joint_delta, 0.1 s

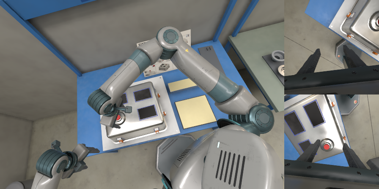R joints 109 -3 -87 97 108 -89 -113, 450 159 347, 1 1 -100, -55 83 0, 80. L joints 94 78 -73 132 105 -104 70, 399 401 308, 0 0 -100, 24 -97 0, 80. Torso joints 815. Base. Camera 199 104 1018, 38 -15 -91, -63 -77 -13

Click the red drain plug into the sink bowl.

R500500502503504498503500 B500500500
